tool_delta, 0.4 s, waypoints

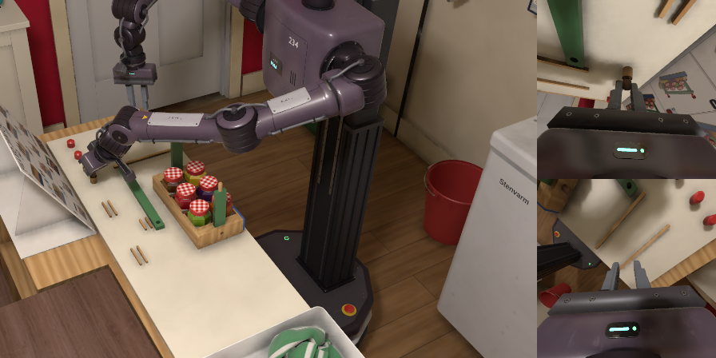R -290 1142 1666, 9 98 -15, -99 11 12, 26. L -393 1225 1469, -43 81 40, -67 0 -74, 15. Base. Camera 1280, 4 64 77, 100 -7 0

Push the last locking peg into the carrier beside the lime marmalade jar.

L487501480500500501486 B500500500
